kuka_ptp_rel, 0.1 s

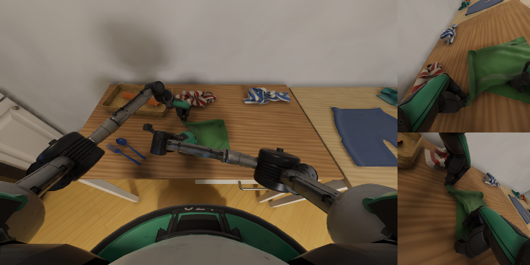R joints 44 2 -79 87 6 -110 112, 393 59 836, 1 -1 -100, 77 -64 1, 27, tips 15 18 125, 15 76 125, 7 43 75, -10 40 66, -22 39 59. L joints 49 22 -48 65 70 -67 -34, 543 75 852, -17 0 -98, -49 87 9, 0, tips 6 -44 124, 18 -47 124, 6 -45 62, -10 -43 56, -22 -42 51. Torso joints 329. Base. Head 0 52. Camera 95 0 1375, 58 0 -82, 0 -100 0

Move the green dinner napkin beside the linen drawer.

R: GRIP(26.8)
R: SET_thumb({thumb_x -0.3, thumb_y 1.4, thumb_z -0.1})
R: SET_index({index_x 0.0, index_y -1.5, index_z 0.0})
